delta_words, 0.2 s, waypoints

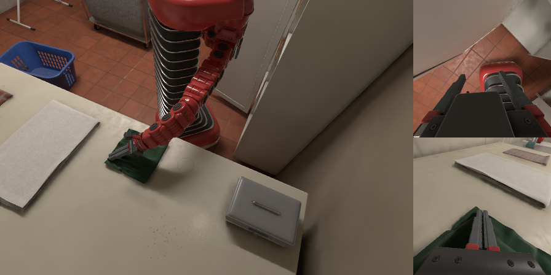R -284 826 397, -83 53 -19, -23 0 97, 2. L 335 1052 1437, 0 100 0, 38 0 -92, 80. Camera 1750, 10 84 53, 99 -12 0

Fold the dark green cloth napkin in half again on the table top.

R right 0 open 24 L tipaway 0
